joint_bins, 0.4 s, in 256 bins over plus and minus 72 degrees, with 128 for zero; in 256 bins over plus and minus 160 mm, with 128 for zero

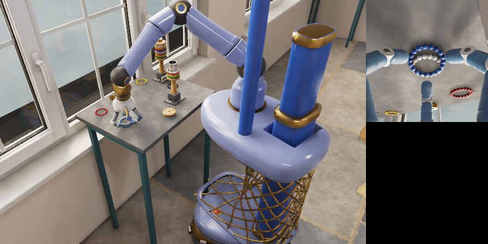R joints -28 52 45 96 -61 58 61, 376 403 821, 23 -8 -97, 76 64 13, 55, tips 0 -36 137, 31 18 137, -31 18 137. Torso joints 499. Base. Camera -609 891 1609, 62 -51 -60, -64 -76 -2

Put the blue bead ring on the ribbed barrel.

128 130 127 128 127 127 129 99 128 128 128 128 128 128 128 128 128 128 128 128 128
